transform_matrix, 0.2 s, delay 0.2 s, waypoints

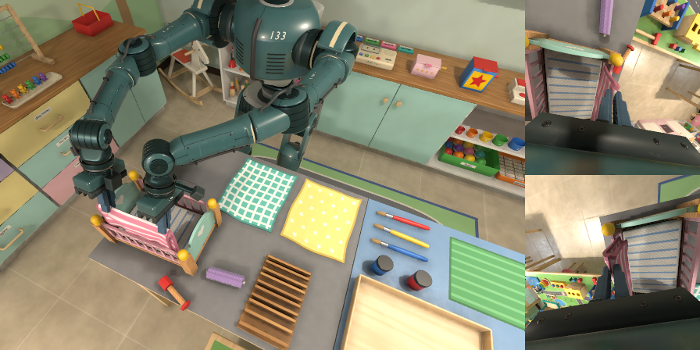R 698 -110 217, 33 5 -94, -93 -16 -34, 7. L 669 54 217, 33 5 -94, 93 16 33, 4. Base. Camera 806 393 846, -52 -27 -81, -50 86 4
right matrix: 0.168 -0.928 0.332 0.698 -0.986 -0.160 0.049 -0.110 0.008 -0.335 -0.942 0.217; gripper: 0.007
left matrix: -0.167 0.930 0.329 0.669 0.986 0.159 0.050 0.054 -0.006 0.332 -0.943 0.217; gripper: 0.004
base: 0.000 0.000 0.000

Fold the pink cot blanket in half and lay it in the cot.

right matrix: 0.166 -0.927 0.338 0.702 -0.986 -0.160 0.045 -0.111 0.013 -0.340 -0.940 0.193
left matrix: -0.168 0.927 0.334 0.672 0.986 0.160 0.052 0.055 -0.005 0.338 -0.941 0.193; gripper: 0.000
